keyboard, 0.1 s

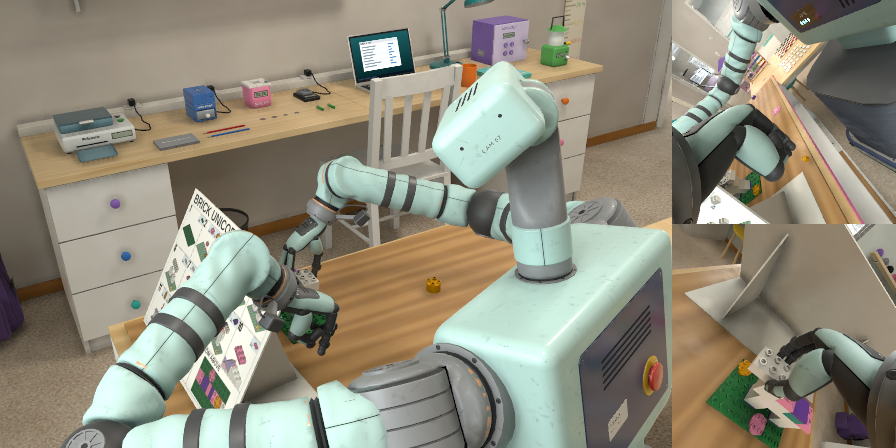R -87 663 1107, 0 100 -1, -88 -1 -47, 28, tips 13 19 104, 21 60 105, 5 59 105. L -45 586 775, 3 100 1, -84 3 -54, 0, tips 18 -37 67, 15 -40 105, 5 -37 63. Base. Camera 797, -2 45 89, 100 4 0

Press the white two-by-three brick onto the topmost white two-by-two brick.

R> r3 z2 thumb 0 -1 0
